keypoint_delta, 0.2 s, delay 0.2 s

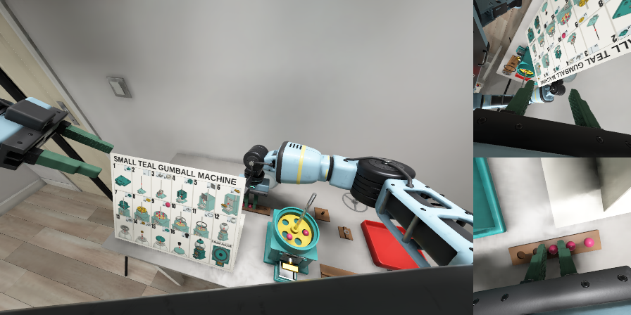R 54 547 332, -5 97 -24, -97 0 24, 20. L -264 203 223, 65 74 17, -25 0 97, 59. Base. Camera 575, 0 67 74, 100 0 0

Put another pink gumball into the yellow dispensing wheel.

R500507500 L500500500500500500500500500 B500500500
